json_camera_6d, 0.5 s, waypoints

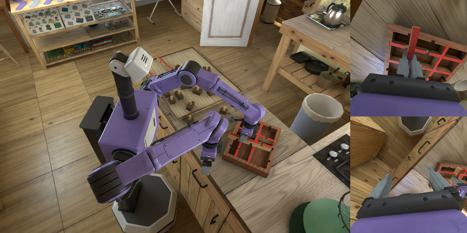R 118 165 825, 1 66 75, 16 -74 65, 94. L 353 117 1130, -1 65 76, 40 -69 60, 11. Base. Camera 1067, 0 -66 -75
{"right": {"position": [0.118, 0.165, 0.825], "rotation": [-0.986, -0.120, 0.112, 0.164, -0.743, 0.649], "gripper": 0.094}, "left": {"position": [0.353, 0.117, 1.130], "rotation": [-0.916, -0.309, 0.256, 0.401, -0.692, 0.600], "gripper": 0.011}, "base": [0.000, 0.000, 0.000]}

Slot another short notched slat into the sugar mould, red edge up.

{"right": {"position": [0.118, 0.164, 0.826], "rotation": [-0.986, -0.121, 0.111, 0.164, -0.743, 0.649], "gripper": 0.094}, "left": {"position": [0.369, 0.133, 1.116], "rotation": [-0.882, -0.353, 0.311, 0.471, -0.664, 0.581], "gripper": 0.000}, "base": [0.000, 0.000, 0.000]}
